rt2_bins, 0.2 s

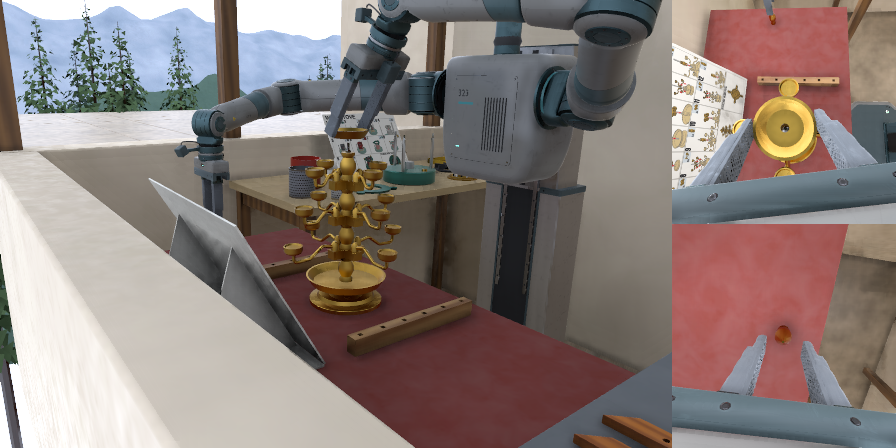R 628 -475 87, 0 0 -100, 0 -100 0, 48. L 536 1 368, 8 -48 -87, -99 -17 0, 82. Base. Camera 1184 852 463, -57 -78 -26, -81 59 1

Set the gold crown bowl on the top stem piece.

0 128 128 128 128 128 128 160 128 128 124 128 128 128 111 128 128 128
